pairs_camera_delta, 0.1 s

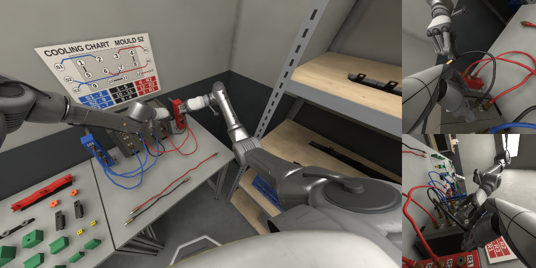R -110 -130 796, -70 18 69, -66 20 -72, 0, tips 18 39 122, 19 60 124, 7 49 67, -11 47 60. L -222 -58 785, -27 40 88, -75 49 -45, 10, tips 17 -32 122, 18 -70 124, 7 -47 80, -11 -44 71. Base. Camera 712, 0 -69 -73

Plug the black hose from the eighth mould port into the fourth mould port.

R: position x=-3 y=+4 z=-2 rotation rx=-0.1 ry=+1.1 rz=-1.0 thumb thumb_x=+1 thumb_y=+12 thumb_z=-4 index index_x=+2 index_y=-10 index_z=-5 ring ring_x=+0 ring_y=+0 ring_z=+0 | L: position x=-8 y=-4 z=-18 rotation rx=+2.4 ry=+0.0 rz=+0.7 grip=-1 thumb thumb_x=-1 thumb_y=+1 thumb_z=+0 index index_x=+0 index_y=+0 index_z=+0 middle middle_x=+0 middle_y=-1 middle_z=+1 ring ring_x=+0 ring_y=+0 ring_z=+0 | base forward=+0 left=+0 turn_left=+0.0
